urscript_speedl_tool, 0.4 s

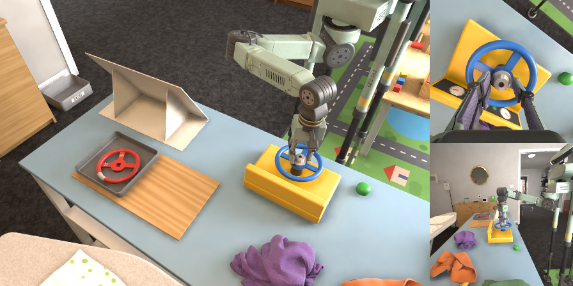R 247 763 639, 0 100 0, 100 0 -4, 41. Base. Camera 890, -2 74 67, 100 2 0

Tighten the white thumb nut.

speedl(in_tool([0.000, -0.001, 0.001, 0.00, -0.01, -2.24]), a=5)
rq_move(169)
set_base([0.000, 0.000, 0.000])
